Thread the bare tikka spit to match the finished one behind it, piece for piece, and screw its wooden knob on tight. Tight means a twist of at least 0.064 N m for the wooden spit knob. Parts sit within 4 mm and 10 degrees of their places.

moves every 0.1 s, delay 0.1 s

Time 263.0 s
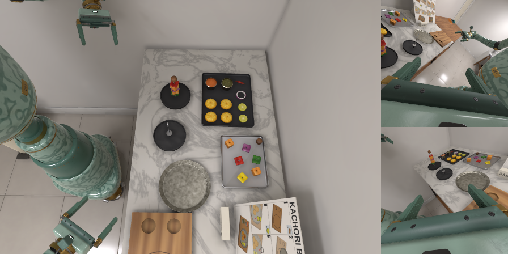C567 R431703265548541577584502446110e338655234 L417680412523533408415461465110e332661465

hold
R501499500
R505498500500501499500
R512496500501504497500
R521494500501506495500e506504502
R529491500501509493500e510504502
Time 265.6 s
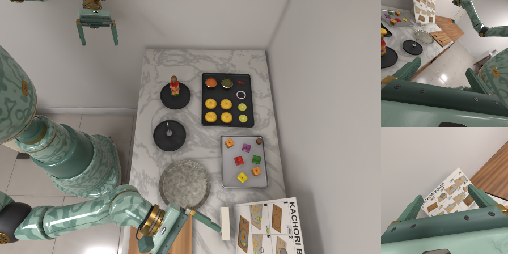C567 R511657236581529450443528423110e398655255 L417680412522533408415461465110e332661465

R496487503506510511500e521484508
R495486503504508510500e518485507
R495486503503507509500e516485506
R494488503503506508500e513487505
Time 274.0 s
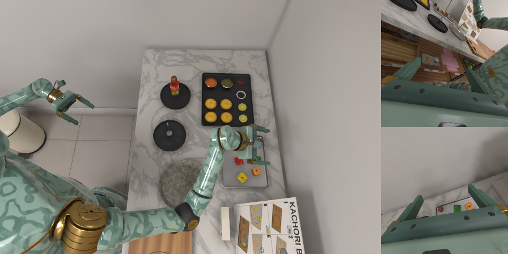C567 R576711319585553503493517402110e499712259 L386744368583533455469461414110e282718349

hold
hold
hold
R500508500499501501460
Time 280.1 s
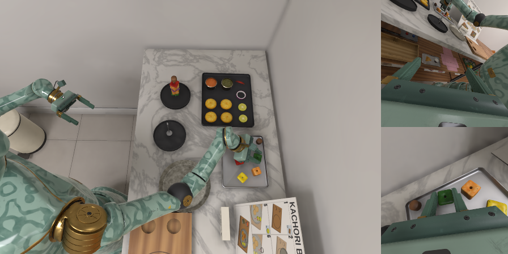C567 R579752320576562478472500404035e493714276 L386744368583533455469461414110e282718349

R492468502500486500500
R485472504500483500500
R478479506500481500500
R473484507500481500500
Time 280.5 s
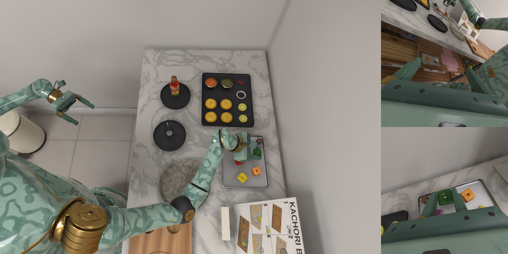C567 R575740322579561495493500400035e495716265 L386744368583533455469461414110e282718349

R470487507500481500500
R469489508500481501500
R469490508500481501500
R469490507500481500500
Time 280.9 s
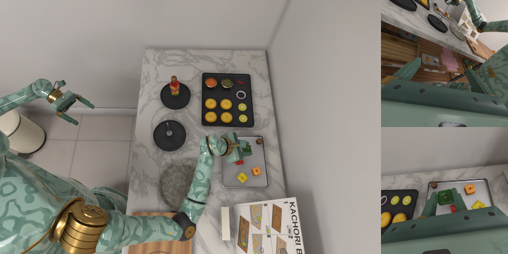C567 R562734325577561516520501402035e496718251 L386744368583533455469461414110e282718349

R469489507500481500500
R468489507500481500500
R468490507499481501500
R468490507500481501500
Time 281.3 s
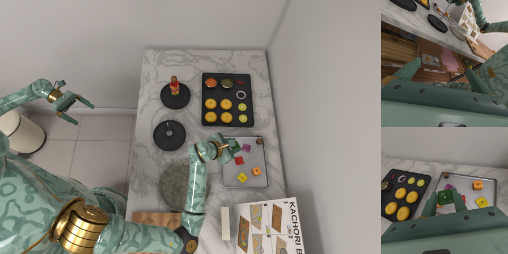C567 R547729329569561539549500413035e498713238 L386744368583533455469461414110e282718349

R468489507500481500500
R467489507500480500500e503487482
R467489507500480501500
R466490507500481501500
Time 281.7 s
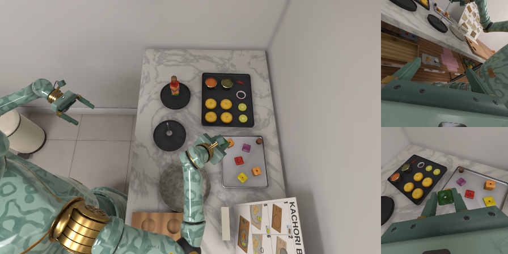C567 R534725332555562556571500430035e500708231 L386744368583533455469461414110e282718349

R466490506500481500500
R466490506500481500500
R466490506500481500500e503487490
R465491506500480501500e503487491
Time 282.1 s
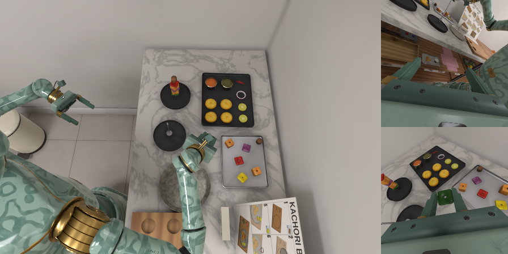C567 R521721334541562567586500448035e501702227 L386744368583533455469461414110e282718349

R465492505500480501500e503487492
R465494505500481500500
R465495505501481500500
R464496505501481501500
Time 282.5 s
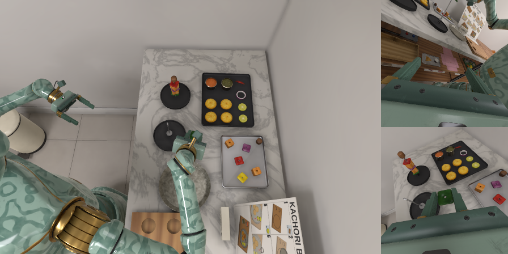C567 R506718336521562576597500474035e502697224 L386744368583533455469461414110e282718349

R464496504500481501500e503492501
R464497504500481500500e503495503
R464498504500482500500e502500506
R465499504500484500500
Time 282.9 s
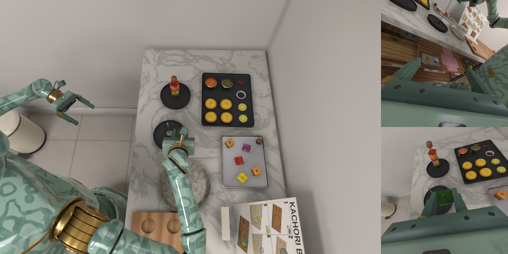C567 R491717338499562579600500501035e503694224 L386744368583533455469461414110e282718349

R472500503500489500500
R481500502500494501500
R490500501
hold
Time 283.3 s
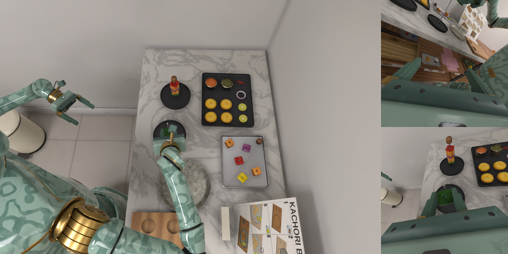C567 R481717339488562578599501514035e504696227 L386744368583533455469461414110e282718349

hold
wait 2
R500500505
R499500511
R498501515
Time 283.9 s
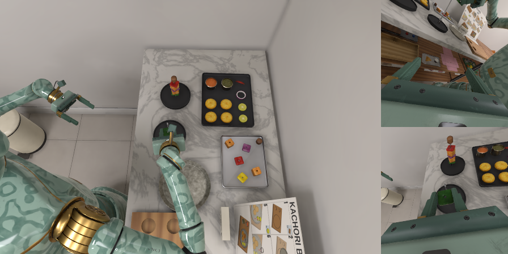C567 R481717340488562578599501515035e504697228 L386744368583533455469461414110e282718349

R498501516
R498500515
R498500515
R499500512
